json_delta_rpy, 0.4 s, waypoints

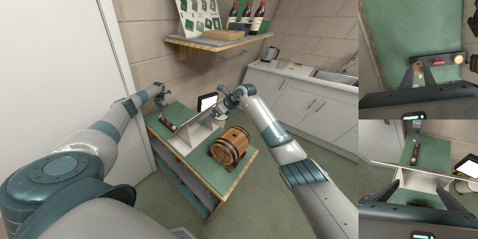R 675 210 270, 8 53 -84, 99 -17 -1, 128. L 701 604 87, 2 0 -100, -21 -98 0, 27. Base. Camera 128 50 738, 62 42 -67, 56 -83 0

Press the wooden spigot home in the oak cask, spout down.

{"right": {"position": {"x": 4.5, "y": -13.8, "z": 2.2}, "rotation": {"roll": -2.6, "pitch": -2.2, "yaw": -2.1}}, "left": {"position": {"x": -9.9, "y": -7.1, "z": 45.4}, "rotation": {"roll": -2.0, "pitch": -0.8, "yaw": -1.5}, "grip": 0.00}}
